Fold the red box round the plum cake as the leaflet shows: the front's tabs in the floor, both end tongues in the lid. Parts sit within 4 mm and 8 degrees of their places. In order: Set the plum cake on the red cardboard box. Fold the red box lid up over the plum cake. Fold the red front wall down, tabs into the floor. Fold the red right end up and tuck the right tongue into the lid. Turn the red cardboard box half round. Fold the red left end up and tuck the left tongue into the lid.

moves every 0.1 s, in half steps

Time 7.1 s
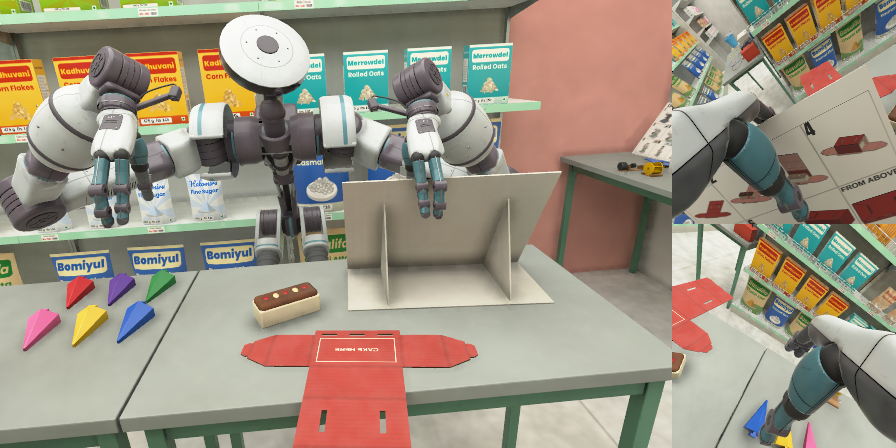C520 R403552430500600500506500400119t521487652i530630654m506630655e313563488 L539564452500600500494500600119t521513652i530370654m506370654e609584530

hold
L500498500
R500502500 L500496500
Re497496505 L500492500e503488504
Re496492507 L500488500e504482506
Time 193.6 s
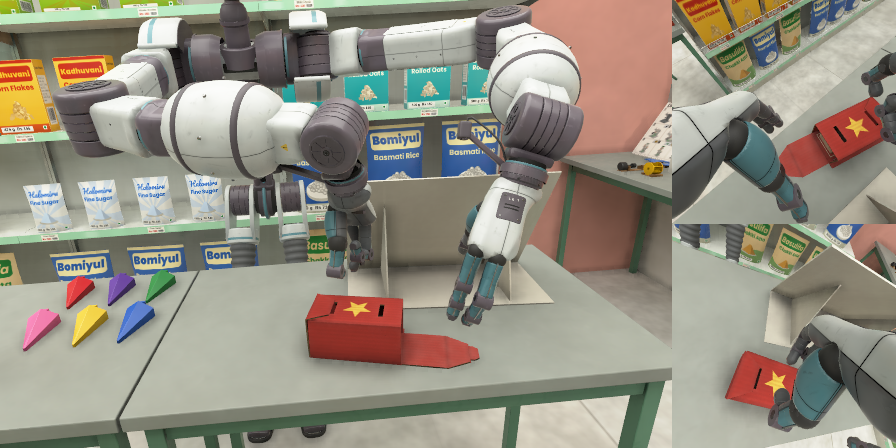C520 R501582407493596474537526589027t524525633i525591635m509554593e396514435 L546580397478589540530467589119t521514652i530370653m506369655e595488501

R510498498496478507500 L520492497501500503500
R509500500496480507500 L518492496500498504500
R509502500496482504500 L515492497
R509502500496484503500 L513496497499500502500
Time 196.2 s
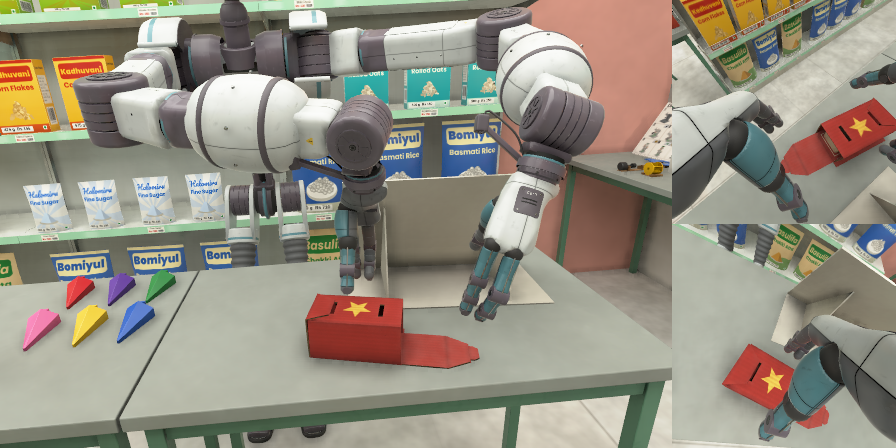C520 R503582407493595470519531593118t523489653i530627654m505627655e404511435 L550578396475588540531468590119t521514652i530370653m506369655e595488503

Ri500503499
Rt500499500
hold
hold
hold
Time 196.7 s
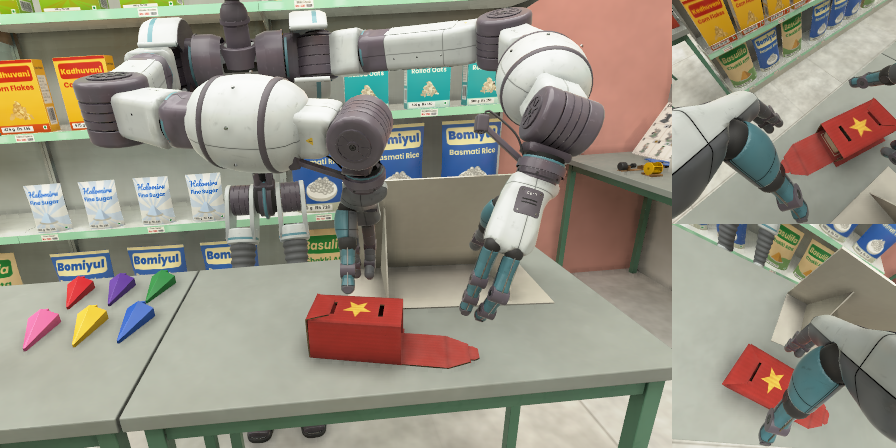C520 R503582407493595470519531593119t522487652i530629654m505630654e404511435 L550578396475588540531468590119t521514652i530370653m506369655e595488503

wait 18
R502508501
R502520501
R500530500
R498534499
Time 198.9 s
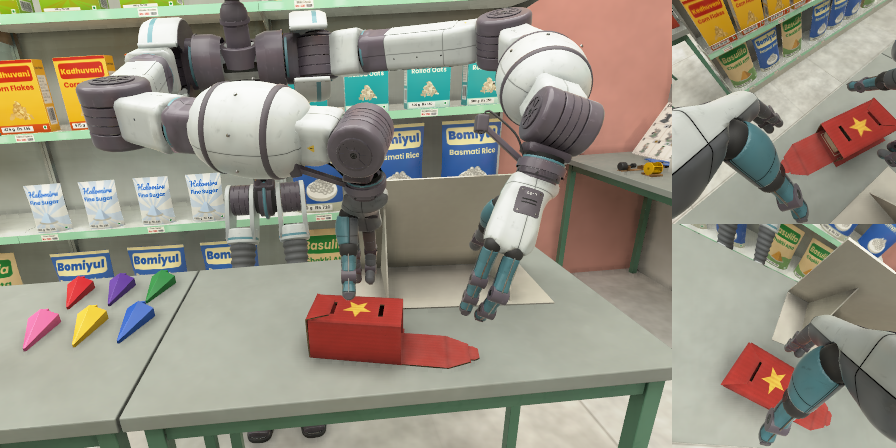C520 R503586407493595470519531593119t522487652i530629654m505630654e405513436 L550578396475588540531468590119t521514652i530370653m506369655e595488503

R498538499
R499540497
R499542497
R499542497e506516505
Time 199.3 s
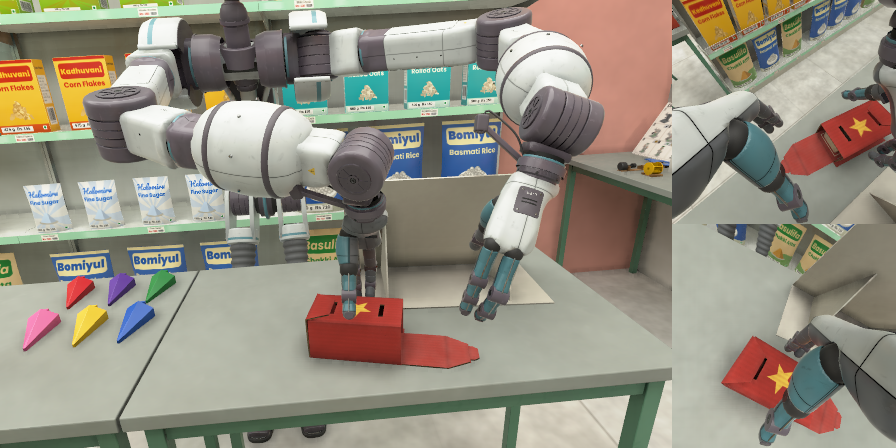C520 R503595406493595470519530593119t522487652i530629654m505630654e406518437 L550578396475588540531468590119t521514652i530370653m506369655e595488503

R501540498
R503534499
R502530501
R500522500
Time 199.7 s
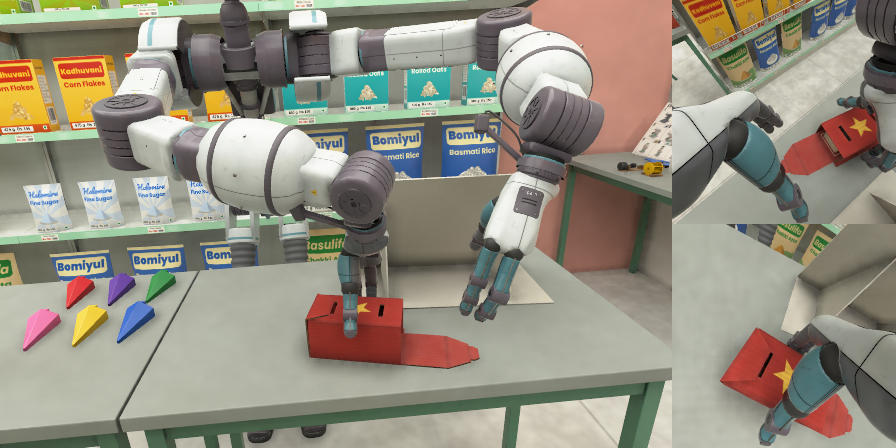C520 R503602406493595470519530593119t522487652i530629654m505630654e407521439 L550578396475588540531468590119t521514652i530370653m506369655e595488503

R498512499
hold
hold
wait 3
R501500503t500504501i500497501m500497500
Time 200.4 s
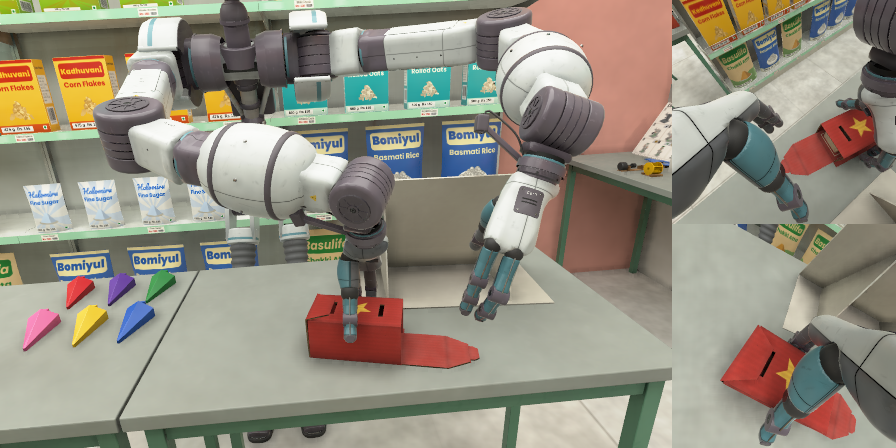C520 R503604406493595470519531593119t522487652i530629654m505630654e407522439 L550578396475588540531468590119t521514652i530370653m506369655e595488503

R501500507t500507501i500494500m500493500
Rt500510501i500491500m500490500
Rt500511501i500490500m500490501
Rt500499501i500490500m500490501
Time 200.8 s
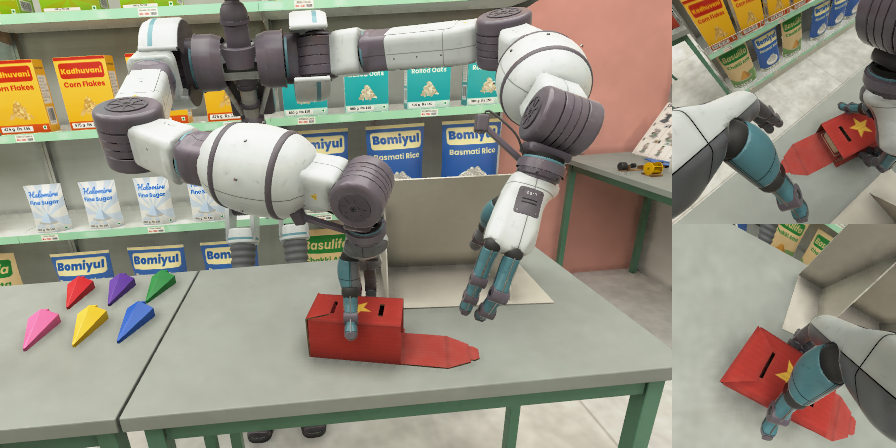C520 R503604407493595470519531593104t522495654i530618655m506620654e407522439 L550578396475588540531468590119t521514652i530370653m506369655e595488503

Ri500495500m500489500
Rt499496499i500499500m500501499
Rt500506502i500498501m500502500
Rt500514503i500492501m500499500
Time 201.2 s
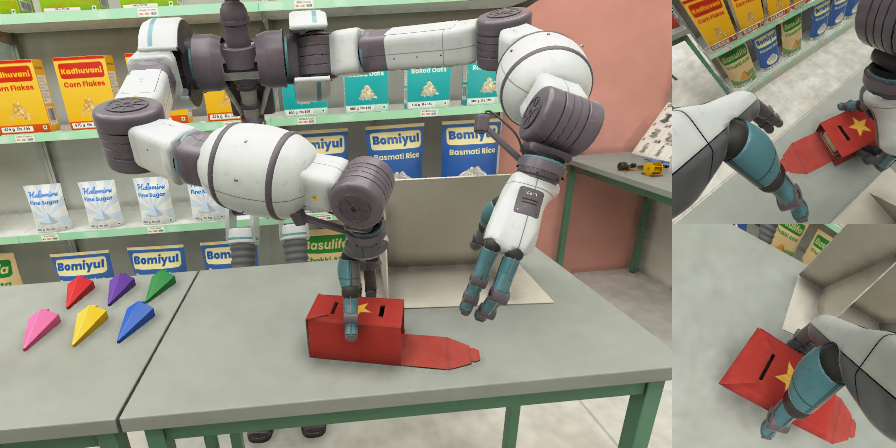C520 R503604407493595470519531593102t521493654i530615655m506616654e407522439 L550578396475588540531468590119t521514652i530370653m506369655e595488503

Rt500515502i500490501m500495500
hold
hold
Ri500491500
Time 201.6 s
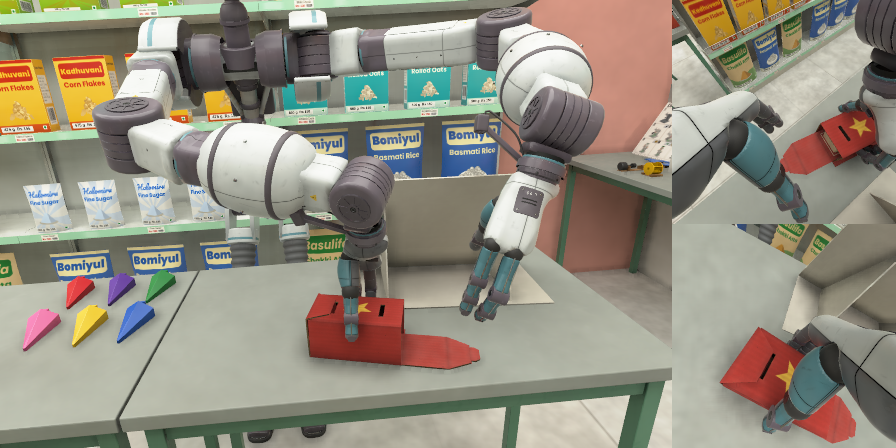C520 R503604407493595471519530593095t521498654i530613655m506613654e407522439 L550578396475588540531468590119t521514652i530370653m506369655e595488503

hold
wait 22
R502498501
R502494501
R502492501
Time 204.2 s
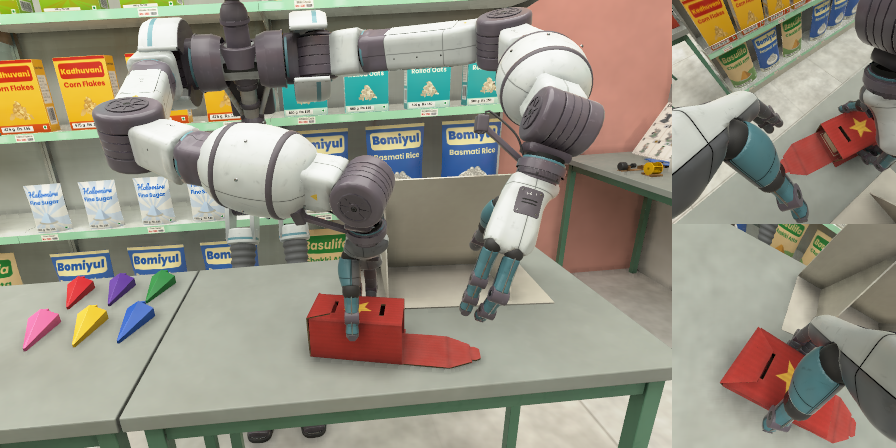C520 R504603407493595470519530593094t521498654i530613655m506614654e407522439 L550578396475588540531468590119t521514652i530370653m506369655e595488503

R500490500t501511501i499489500m500496500
R500492500
R500492500 L500500500
hold
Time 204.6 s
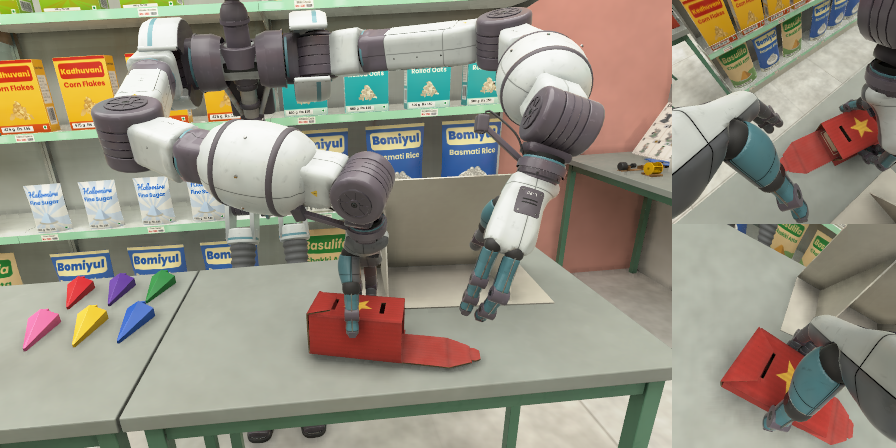C520 R504602407493595470519531593092t521500654i530612655m506612655e407522439 L550578396475588540531468590119t521514652i530370653m506369655e595488503

hold
R500496500
hold
hold
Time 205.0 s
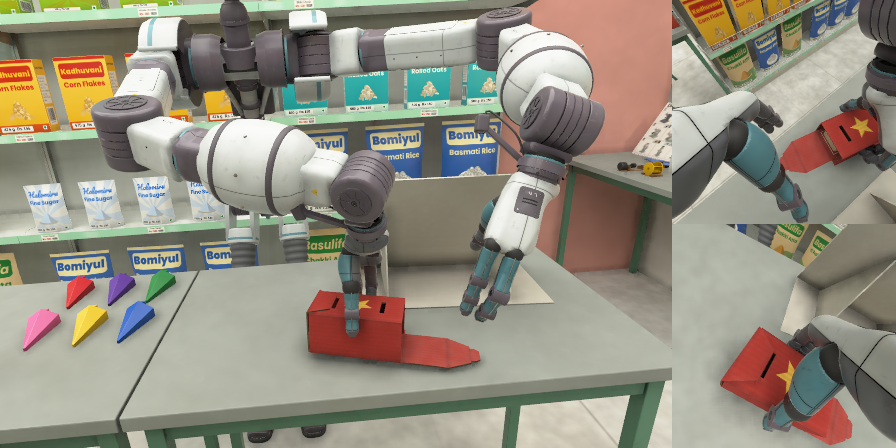C520 R504602407493595470519531593092t522500654i529612655m506612655e407521438 L550578396475588540531468590119t521514652i530370653m506369655e595488503

hold
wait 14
Rt499509501i500490501m500496500
hold
hold
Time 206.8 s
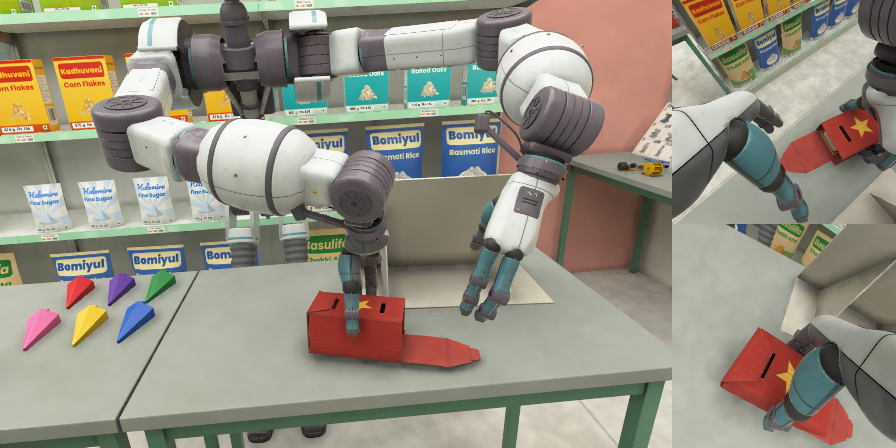C520 R504602407493595470519531593091t521500654i530612655m506612655e407521439 L550578396475588540531468590119t521514652i530370653m506369655e595488503

hold
hold
hold
hold
hold
hold
hold
hold
hold
hold
hold
Rt501509501i500490500
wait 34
Rt502509501m500497500
hold
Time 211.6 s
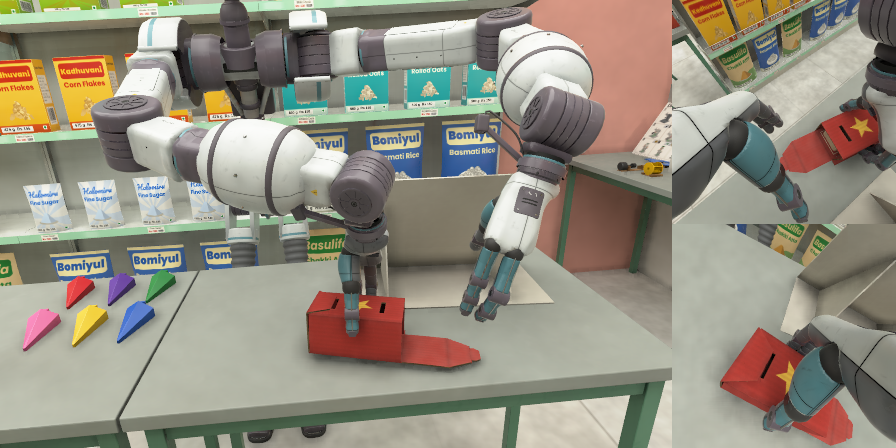C520 R504602407493595470519531593091t522500654i530611655m506612655e407521439 L550578396475588540531468590119t521514652i530370653m506369655e595488503

hold
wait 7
Rt499509501
hold
hold
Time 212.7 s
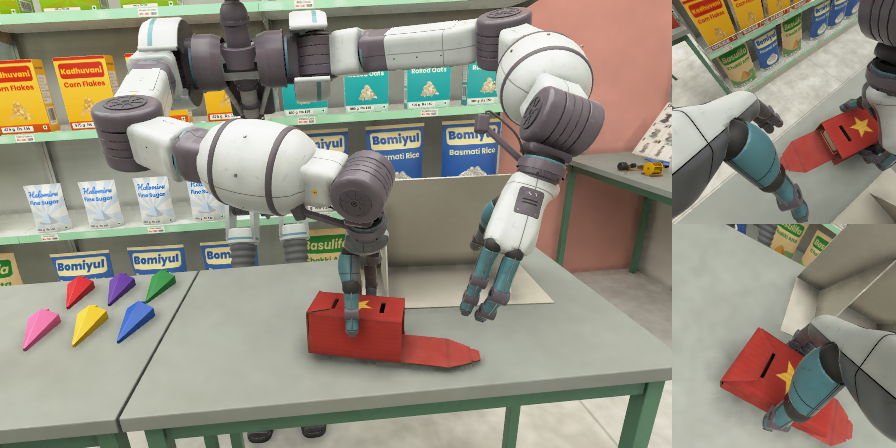C520 R504602407493595470519531593091t522500654i530611655m506612655e407521439 L550578396475588540531468590119t521514652i530370653m506369655e595488503

hold
hold
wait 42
R499496497504500497500
R498494495509500496500t500512501i500488500m500496499
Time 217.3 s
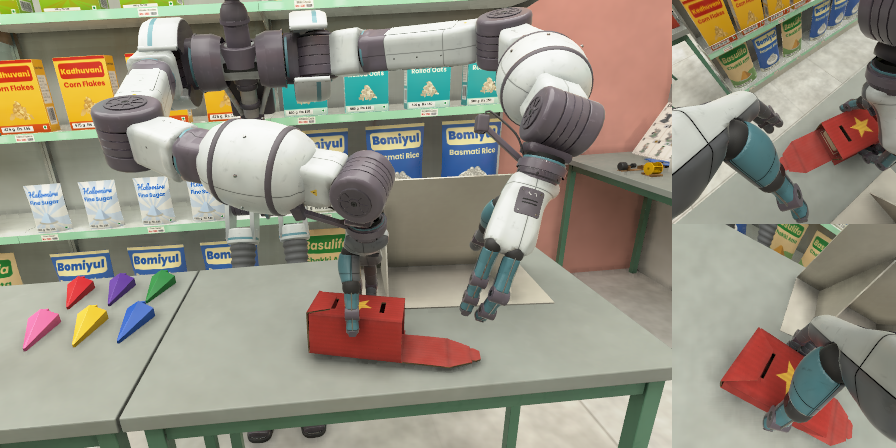C520 R504602407494596471519530594091t521500654i530611655m506612655e407522439 L550578396475588540531468590119t521514652i530370653m506369655e595488503

R496494494509500496500t500513501
R496496496509500496500t500514501i500486500m500495499
R496496498505504498500t500514501e496498498
R498496499501506498500
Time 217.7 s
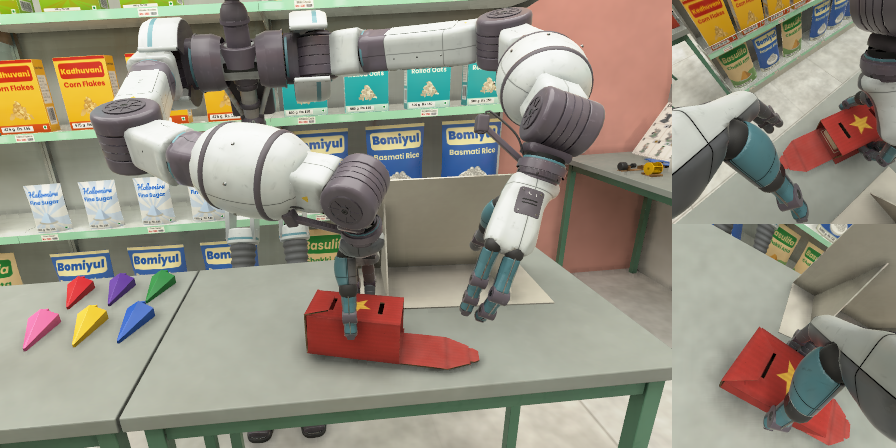C520 R503601406497597477521523595090t521501654i530611655m506611654e406523439 L550578395475588540531468590119t521514652i530370653m506369655e595488503

R500496500500510500500
R500498500500516500500
R500498500500522500500
R498498499500526500500
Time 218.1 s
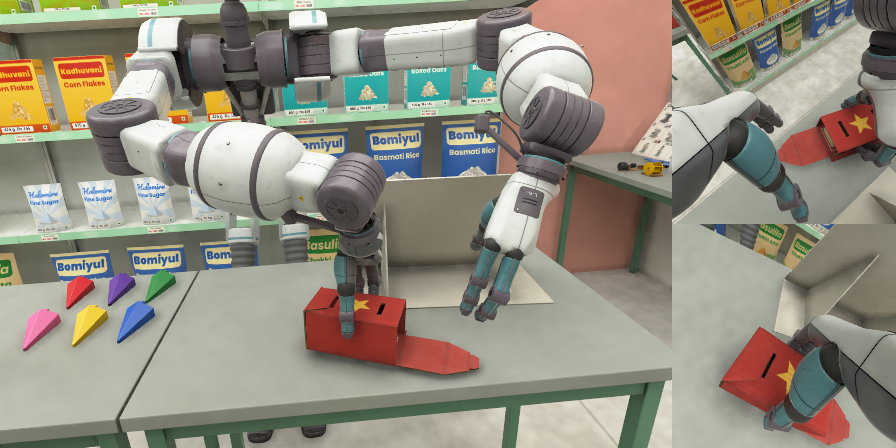C520 R503601406494597478532523592089t521501654i530611655m506611654e404523438 L550578396475588540531468590119t521514652i530370653m506369655e595488503

R500498500500530500500
R502496501500532500500e478498495
R502496501500534500500
R500496500498536499500
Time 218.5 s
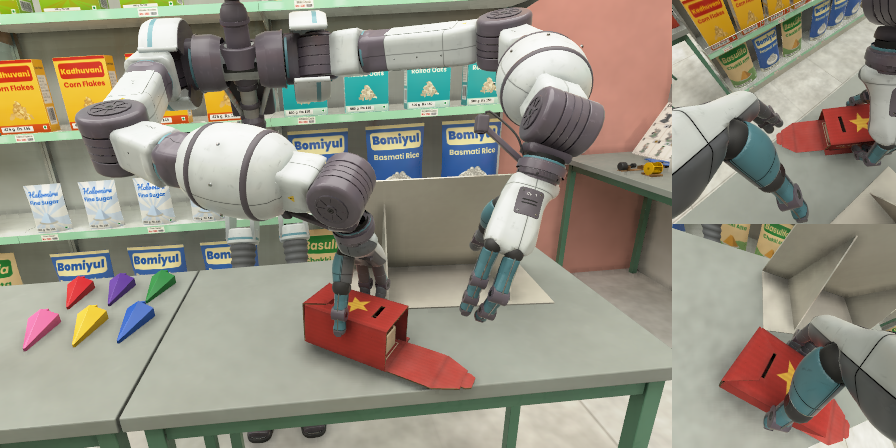C520 R503601406488597480553523582089t521501654i530611655m506611654e400523438 L550578396475588540531468590119t521514652i530370653m506369655e595489503

R500498500499536497500
R501498498501536498500e474500498
R499498497501536498500
R500498500500536500500
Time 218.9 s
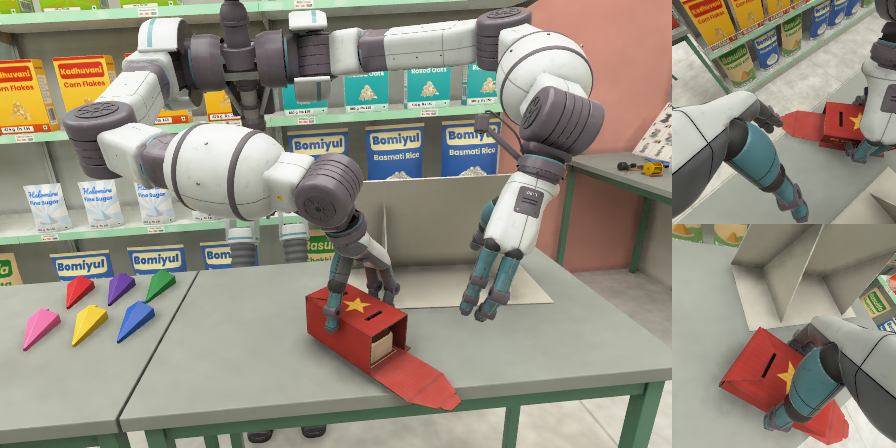C520 R503600405483597484573523564089t521501654i530611655m506611654e395524437 L550578395475588540531468590119t521514652i530370653m506369655e595488503

R499500502500536500500
R501498498499536497500e475496496
R499498497499536497500t502514501i499486500m500495500
R499496497500534500500
